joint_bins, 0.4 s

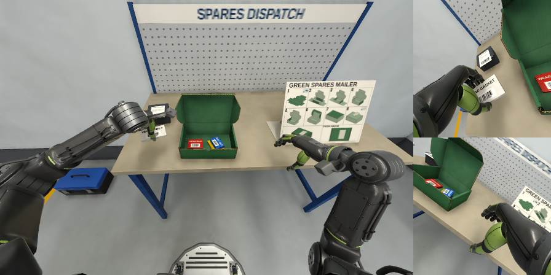R joints 11 19 27 135 49 -99 -3, 411 -284 125, 25 21 -94, 93 21 30, 79, tips 15 0 125, 21 94 125, 4 94 125, -13 95 122, -28 96 107. L joints 63 46 -57 119 31 -99 71, 522 221 143, 17 6 -98, -93 -31 -18, 50, tips 14 -12 124, 21 -77 126, 4 -77 125, -12 -77 122, -27 -72 109. Torso joints 438. Base. Head 0 45. Camera 104 0 529, 70 0 -71, 0 -100 0

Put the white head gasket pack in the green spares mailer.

128 128 128 128 128 128 128 211 128 128 128 128 128 128 128 128 128 128 128 128 128 128 128 132 95 108 134 105 127 130 95 126 146 137 129 118 132 128 123 129 127 125 128 128 128 128 128 128 128 128 128 128
